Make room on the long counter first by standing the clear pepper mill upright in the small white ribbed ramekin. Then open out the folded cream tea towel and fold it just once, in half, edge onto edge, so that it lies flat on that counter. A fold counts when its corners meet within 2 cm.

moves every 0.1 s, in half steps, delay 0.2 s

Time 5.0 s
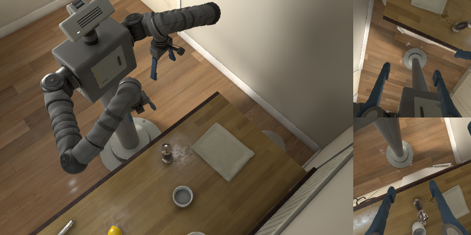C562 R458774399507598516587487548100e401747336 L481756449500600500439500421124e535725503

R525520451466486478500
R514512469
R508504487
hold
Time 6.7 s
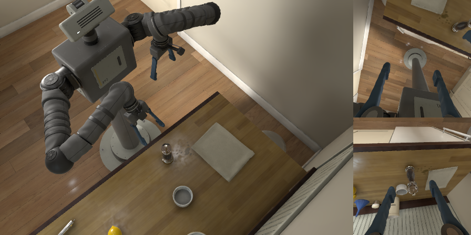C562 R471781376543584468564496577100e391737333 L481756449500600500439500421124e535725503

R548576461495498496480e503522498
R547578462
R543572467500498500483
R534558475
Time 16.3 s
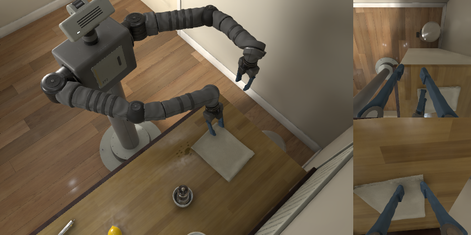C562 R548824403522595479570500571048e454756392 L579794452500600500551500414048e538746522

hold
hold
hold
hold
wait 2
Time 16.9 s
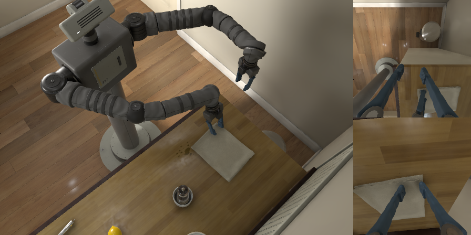C562 R548824403522595479570500571041e454756392 L579794452500600500551500414048e538746522

hold
R500500500500500500495
hold
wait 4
R500500500500500500495
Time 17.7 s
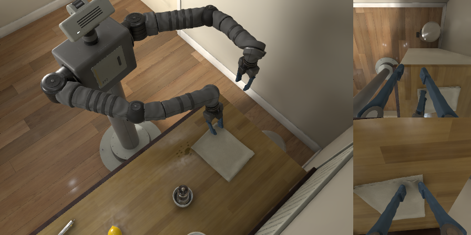C562 R548824403522595479570500571036e454756392 L579794452500600500551500414048e538746522

hold
R500502500
hold
R500502500500500500496
hold
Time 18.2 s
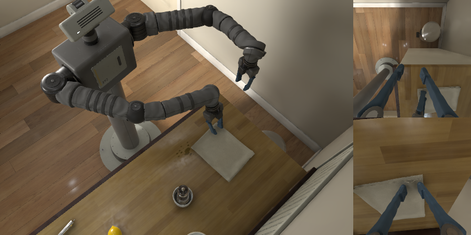C562 R548824403522595479570500571031e454756392 L579794452500600500551500414048e538746522

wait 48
R500500500500500500495
hold
hold
hold
hold
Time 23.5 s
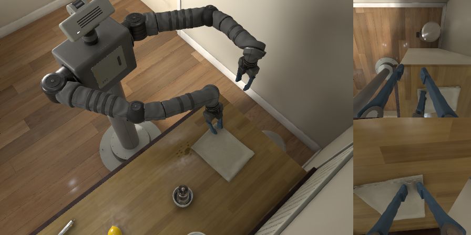C562 R548824403522595479570500571025e454756392 L579794452500600500551500414048e538746522

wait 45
R500500500500500500496
R500502500
R500502500500500500496
hold
R500500500500500500497
hold
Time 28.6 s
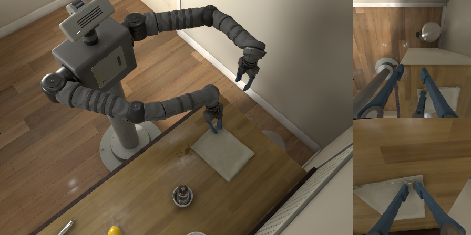C562 R548824403522595479570500571019e454756392 L579794452500600500551500414048e538746522

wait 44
R500500500500500500494
hold
R500502500
hold
hold
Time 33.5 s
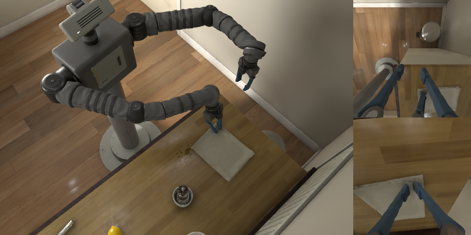C562 R548824403522595479570500571016e454756392 L579794452500600500551500414048e538746522

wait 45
R500500500500500500495
R500500500500500500495
R500500500500500500495
hold
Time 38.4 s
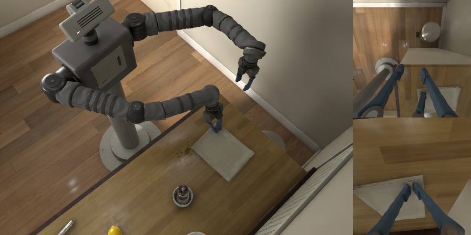C562 R548825403522595479570500571009e454756392 L579794452500600500551500414048e538746522

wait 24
R500500500
hold
hold
hold
hold
hold
hold
hold
hold
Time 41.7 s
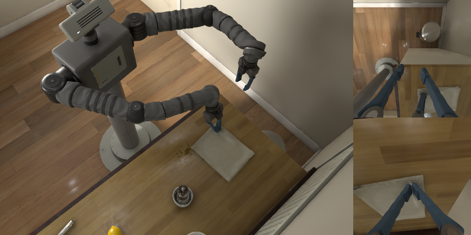C562 R548825403522595479570500571002e454756392 L579794452500600500551500414048e538746522

hold
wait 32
R498496497
R491472484e492490476 L498500497
R480444470 L496502491
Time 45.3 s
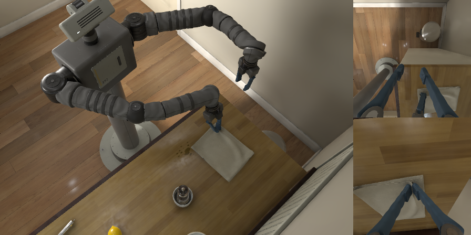C562 R548825403522595479570500571002e454756392 L579794452500600500551500414048e538746522

R465424451504508505500 L488508477
R454418439509516508500 L479512463
R443420431514526512500 L470518450
R436426425518532514500 L464522439500498500500
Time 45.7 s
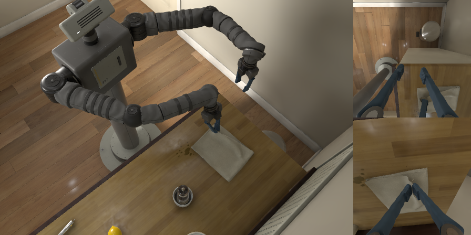C562 R544816398521595479571500570002e452752386 L578794450500600500551500414048e538746521

R432438423519538516500 L457526430500496500500
R432450423521540514500 L456528425500490500500
R433466425520542513500e461486442 L454528422500484500500e502528443
R435478427517544510500 L454528422500476500500
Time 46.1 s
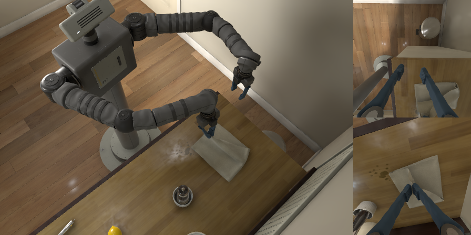C562 R534804385511598486583499555002e446744376 L572798439500600500552500415048e539748515

R439492429516546508500 L454528419498472501500
R441500432515548506500 L453530418498472501500
R446506438514548505500 L449532413499474498500
R451508445511546504500 L447534410499480498500
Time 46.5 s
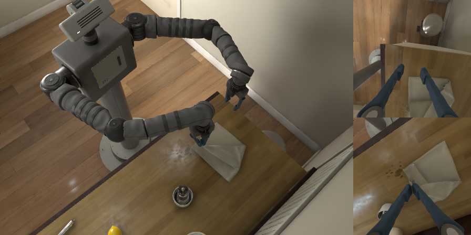C562 R524800374504600493593499535002e439742365 L565802428500600501561501421048e539752505

R459508456507544502500 L441534402499486498500
R468508464504542502500 L443536401
R479506478501530502500 L457526427
L475514461
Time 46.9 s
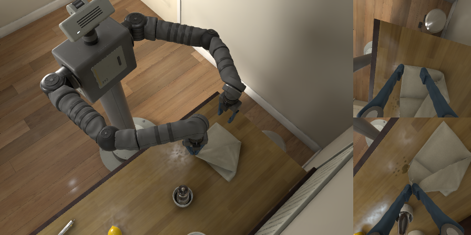C562 R515801364501600500600499506002e432744357 L555808411500600500571500430048e537756493

hold
hold
hold
hold
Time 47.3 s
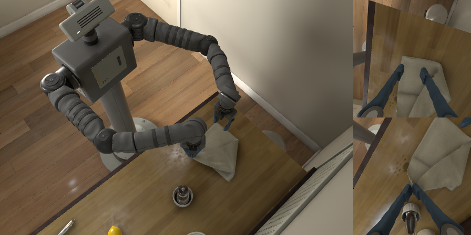C562 R513802362500600500600500496002e430745354 L551811404500600500572500431048e535758485

hold
hold
hold
hold
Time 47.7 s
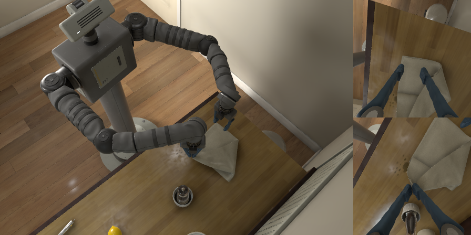C562 R513802362500600500600500496002e430745354 L551811404500600500572500430048e535758485

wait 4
R500502500
hold
hold
hold
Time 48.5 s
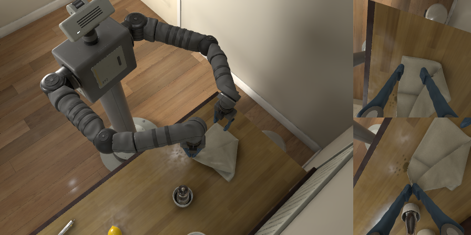C562 R513802362500600500600500496002e430745354 L551811404500600500572500430048e535758485

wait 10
L498530504
L496558508
L494574509
L496566508
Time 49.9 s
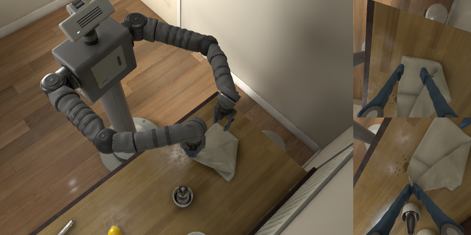C562 R513802362500600500600500496002e430745355 L551813404500600500572500430048e535759485

L498552504
L500538503
L500522500
hold
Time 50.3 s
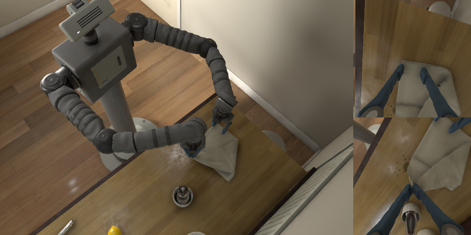C562 R513802362500600500600500496002e430745355 L550824405500600500572500430048e535765487

L500506500
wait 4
L500500500
L500496500
hold
L500498500
L500500500
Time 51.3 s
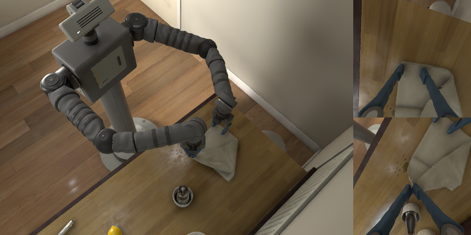C562 R513802362500600500600500496002e430745355 L550825405500600500572500430048e535766487

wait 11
L500500500500500500493
hold
hold
L500500500500500500504
hold
hold
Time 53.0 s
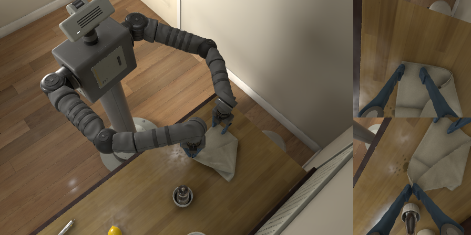C562 R513802362500600500600500496002e430745355 L550825405500600500572500430041e535766487

L500500500500500500497
hold
hold
L500500500500500500509
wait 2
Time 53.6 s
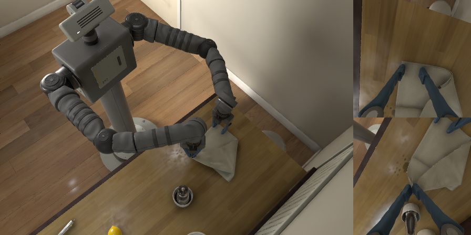C562 R513802362500600500600500496002e430745355 L550825405500600500572500430039e535766487

hold
hold
hold
hold
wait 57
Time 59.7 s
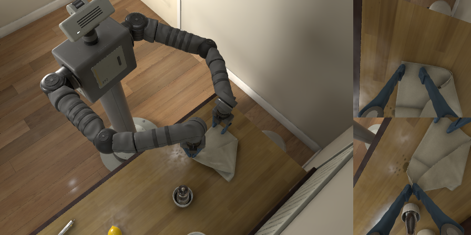C562 R513802362500600500600500496002e430745355 L550825405500600500572500430041e535766487

hold
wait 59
L505500496500500500507
L507500492
L507502492
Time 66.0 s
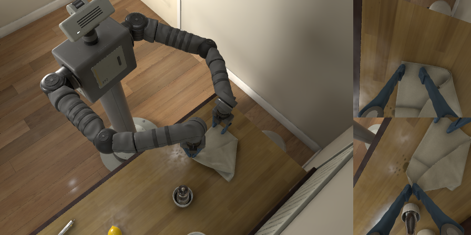C562 R513802362500600500600500496002e430745355 L550825405500600500572500430041e535766487

hold
hold
hold
L500500500500500500493
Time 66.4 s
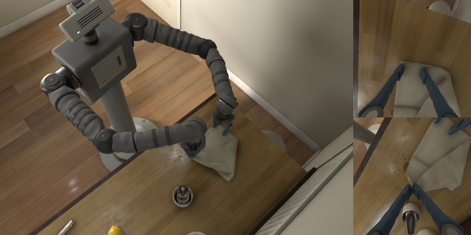C562 R513802362500600500600500496002e430745355 L551825404500600500572500430048e534766486

hold
hold
L500500500500500500504
L500500500500500500497
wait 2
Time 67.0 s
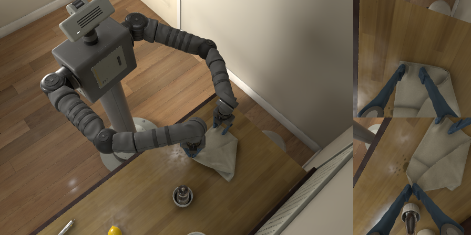C562 R513802362500600500600500496002e430745355 L551825404500600500572500430041e534766486

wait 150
L500502500500500500495
hold
hold
hold
